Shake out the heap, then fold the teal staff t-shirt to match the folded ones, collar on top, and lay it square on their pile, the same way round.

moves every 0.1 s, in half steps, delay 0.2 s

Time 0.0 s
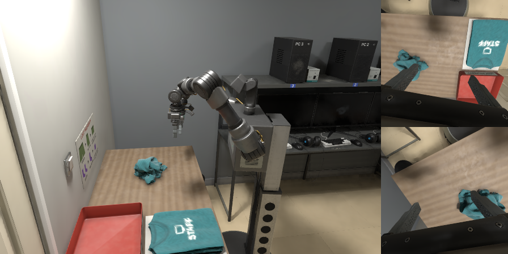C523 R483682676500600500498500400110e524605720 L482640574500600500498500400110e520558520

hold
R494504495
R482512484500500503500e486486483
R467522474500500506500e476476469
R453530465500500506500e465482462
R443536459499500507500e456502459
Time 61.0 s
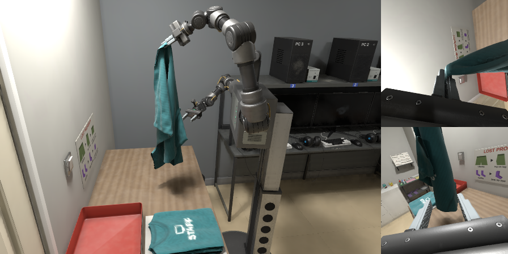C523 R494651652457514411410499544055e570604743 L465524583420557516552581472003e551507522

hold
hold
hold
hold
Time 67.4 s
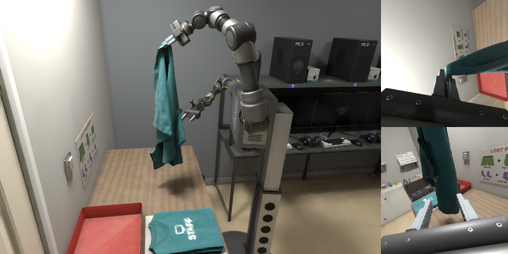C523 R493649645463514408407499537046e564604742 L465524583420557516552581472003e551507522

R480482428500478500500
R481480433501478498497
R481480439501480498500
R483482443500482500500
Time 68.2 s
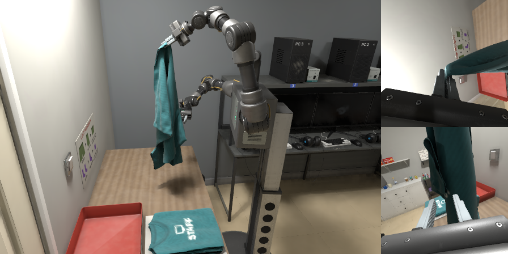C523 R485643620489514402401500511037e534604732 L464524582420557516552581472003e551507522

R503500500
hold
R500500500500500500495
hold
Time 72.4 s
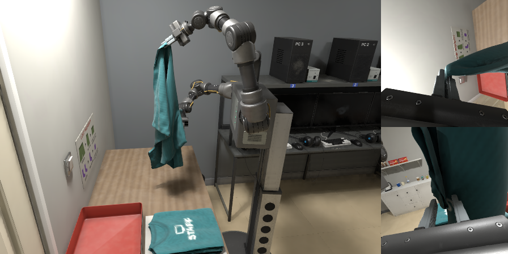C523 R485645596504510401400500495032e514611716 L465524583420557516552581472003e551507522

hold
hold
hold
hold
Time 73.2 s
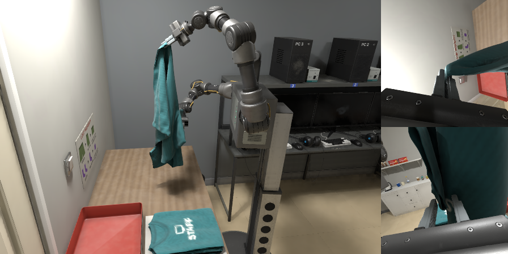C523 R485645596504510401400500496032e514611716 L465524583420557516552581472003e551507522

hold
hold
hold
hold
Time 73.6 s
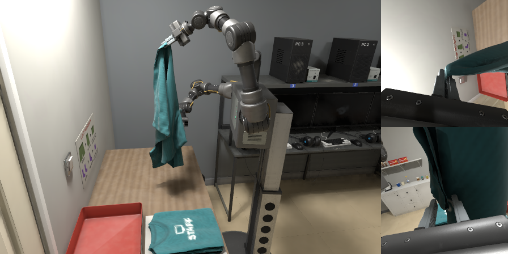C523 R485645596504510401400500496032e514611716 L465524582420557516552581472003e551507522

hold
hold
hold
hold
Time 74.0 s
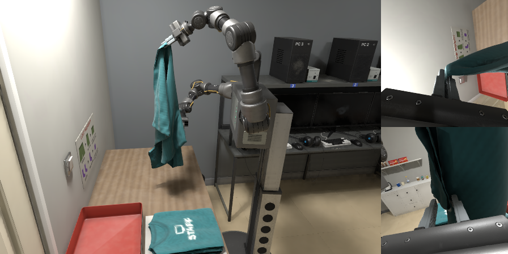C523 R485645596504510401400500496032e514611716 L465524583420557516552581472003e551507522

hold
hold
hold
hold
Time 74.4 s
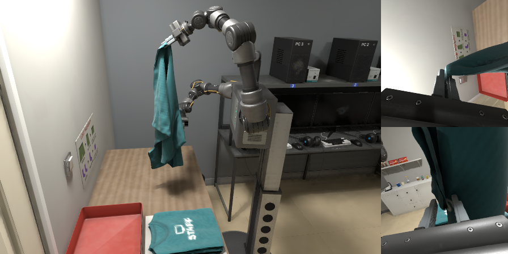C523 R485645596504510401400500496032e514611716 L465524583420557516552581472003e551507522

hold
hold
hold
hold
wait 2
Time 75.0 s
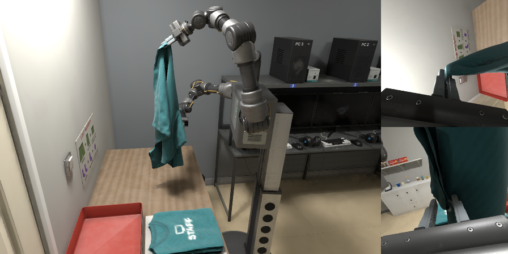C523 R485645596504510401400500496032e514611716 L465524583420557516552581472003e551507522

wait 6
R501498498500496500503
R501498498500492500494
R501500498500488500500
R501500498500484500489
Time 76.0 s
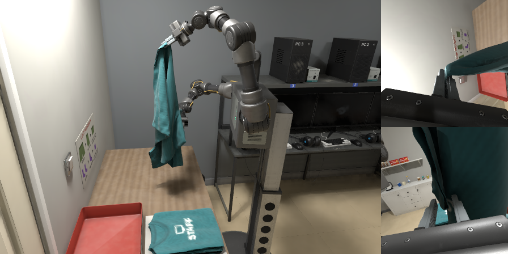C523 R485645596506510401400500494032e513610715 L465524583420557516552581472003e551507522

R504500495500482500500
R504500493500482500497e479490479
R505500491500482500500e475488473
R506498490500482500500e478492476
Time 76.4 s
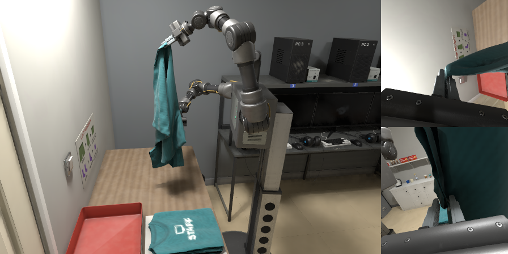C523 R485645595517510402402500483019e511610713 L465524583420557516552581472003e551507522

R506500487500484500500
R507502485500486500500
R506502487500488500500
R508500488500490500500
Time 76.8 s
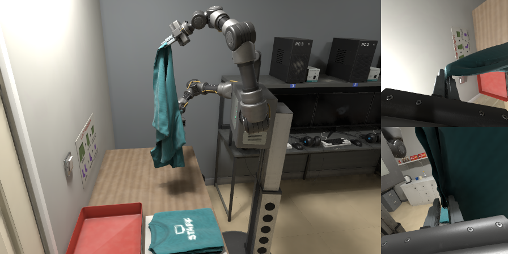C523 R486645593529510405404500471019e506608708 L465524582420557516552581472003e551507522

R506500490500494500500
R505502491500496500500
hold
hold
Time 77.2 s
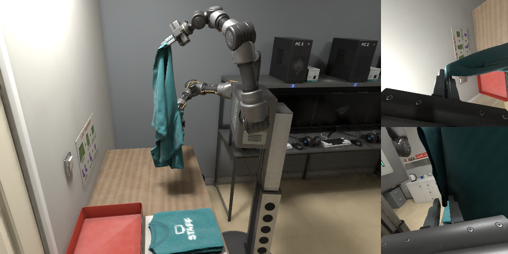C523 R488645591535510407406500465019e504608704 L465524582420557516552581472003e551507522

hold
hold
hold
hold
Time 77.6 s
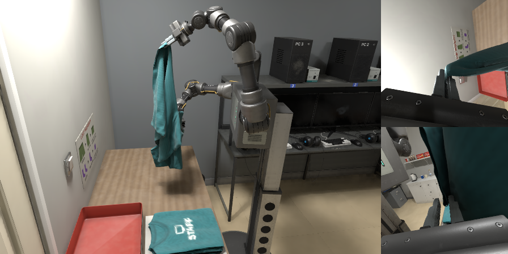C523 R488646590535510407406500465019e503609704 L465524583420557516552581472003e551507522

hold
hold
hold
hold
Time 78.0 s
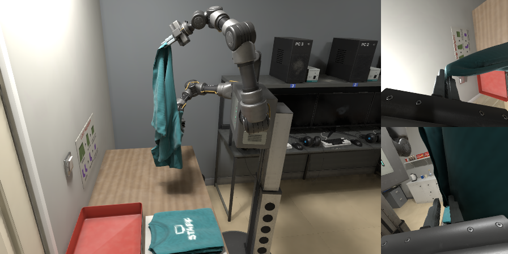C523 R488646590535510407406500465019e503609704 L465524582420557516552581472003e551507522

hold
hold
hold
hold
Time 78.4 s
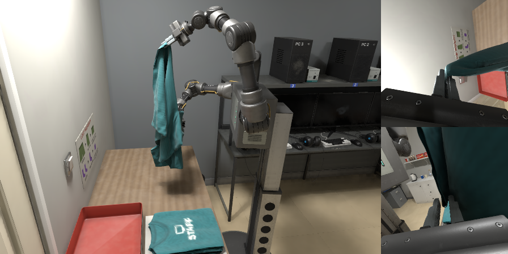C523 R488646590535510407406500465019e503609704 L465524583420557516552581472003e551507522

hold
hold
hold
hold
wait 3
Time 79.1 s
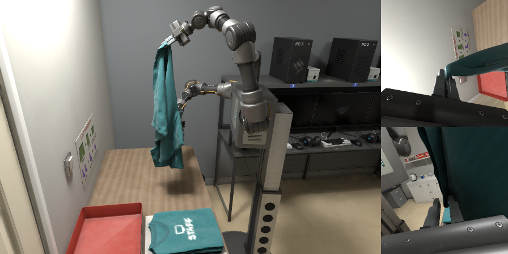C523 R488646590535510407406500465019e503609704 L465524583420557516552581472003e551507522

hold
hold
hold
hold
hold
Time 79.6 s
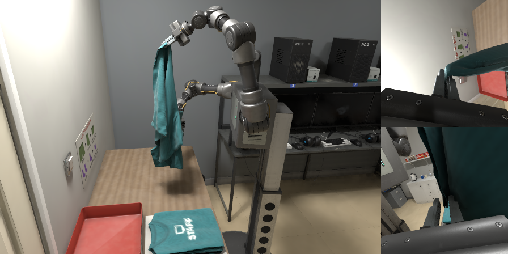C523 R488646590535510407406500465019e503609704 L465524583420557516552581472003e551507522

hold
hold
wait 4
R500498500500504500500
R500498500500508500504
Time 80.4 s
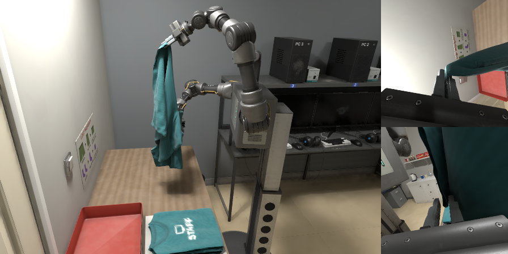C523 R488646590535510407406500465019e503609704 L465524582420557516552581472003e551507522

R503500500500514500500
R503500500500518500500
R501500498502522501497
R501500498502524501500
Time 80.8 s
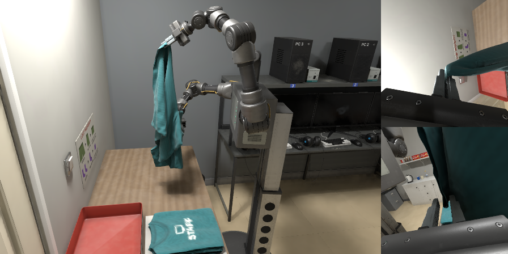C523 R488646590528510405404500471023e505609706 L464524582420557516552581472003e551507522

R503500500500524500500
R502500501500524500500
R502500501500524500500
R502500501500524500500
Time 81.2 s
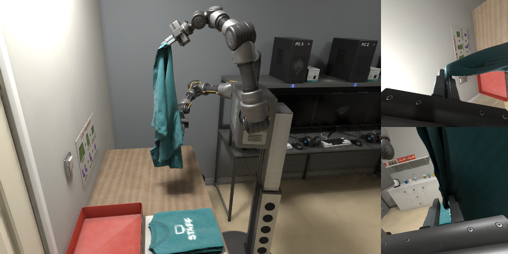C523 R488646590512510401401500488020e509610710 L465524582420557516552581472003e551507522

R503500500500522500500
R502500501500520500505
R500500500500518500500
R500500500500514500500
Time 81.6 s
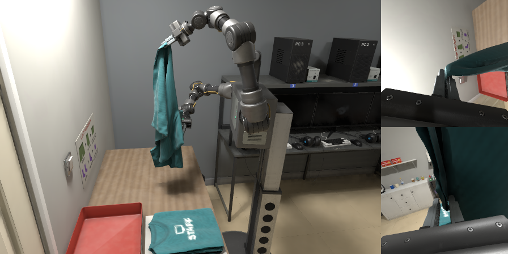C523 R488646590496511401400500504020e513613714 L465524583420557516552581472003e551507522

hold
R500500500500502500497
R500500500
hold
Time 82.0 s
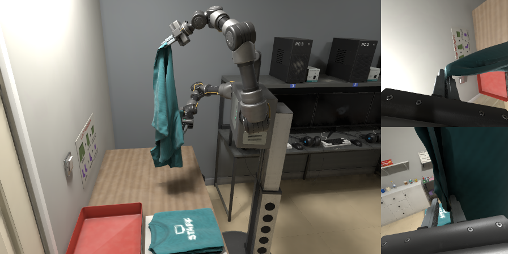C523 R488646591488511401401500512025e514615715 L465524583420557516552581472003e551507522

hold
hold
hold
hold
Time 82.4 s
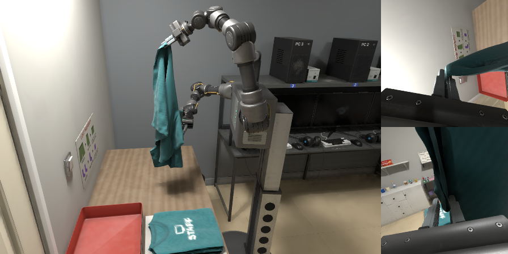C523 R488646591488510401401500512022e514615716 L465524583420557516552581472003e551507522

hold
R500500500500500500478
hold
hold
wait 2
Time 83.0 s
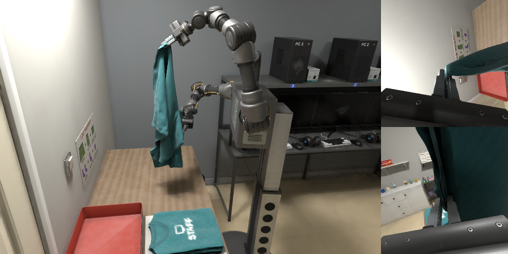C523 R488646591488510401401500512005e514615716 L465524583420557516552581472003e551507522

hold
hold
hold
hold
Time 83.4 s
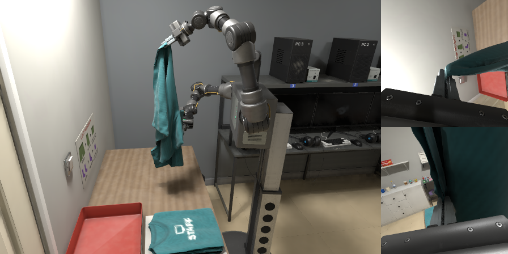C523 R488646591488510401401500512003e515615716 L465524583420557516552581472003e551507522

hold
hold
hold
hold
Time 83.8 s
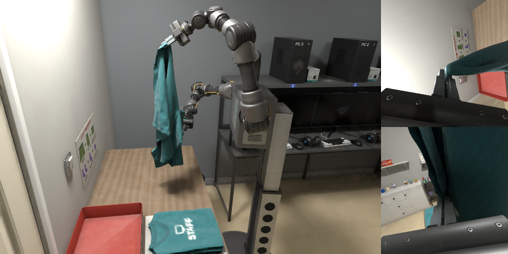C523 R488646591488510401401500512003e515615716 L465524583420557516552581472003e551507522

hold
hold
hold
hold
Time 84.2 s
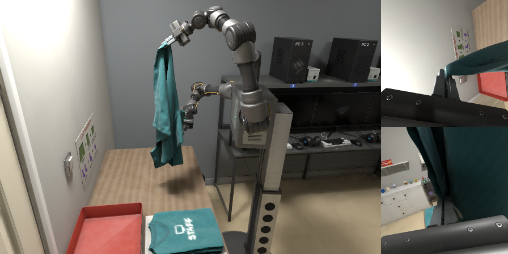C523 R488646591488510401401500512003e515615716 L465524583420557516552581472003e551507522

R502500501 L501500498
R501498514504500501500e505480510 L502502494503500497500
R498494533510500501500 L503506487505498494500
R495490551516500500500 L504510480506496490500
